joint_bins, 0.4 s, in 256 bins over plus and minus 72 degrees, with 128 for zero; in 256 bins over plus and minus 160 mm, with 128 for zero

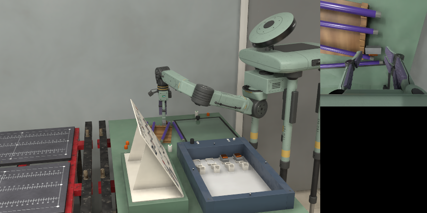R joints -12 109 82 96 70 95 -67, 618 -322 893, 0 -1 -100, -33 -94 0, 60. Torso joints 555. Base. Camera 1518 1678 1675, -38 -87 -32, -91 41 -2

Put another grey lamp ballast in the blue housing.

127 127 129 129 129 127 128 128 128 128 128 128
